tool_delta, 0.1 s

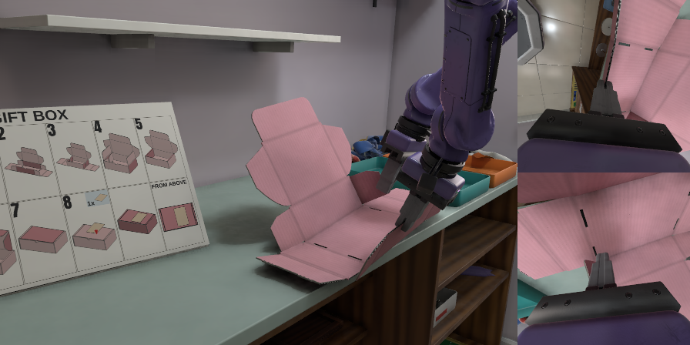R 279 273 1035, -33 94 10, -64 -14 -76, 0. L 274 291 854, -25 90 35, -72 -41 56, 2. Base. Camera 1166, 1 23 97, 100 -2 0

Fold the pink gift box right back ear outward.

R468502511500499500500 L500500500500500500498 B500500500
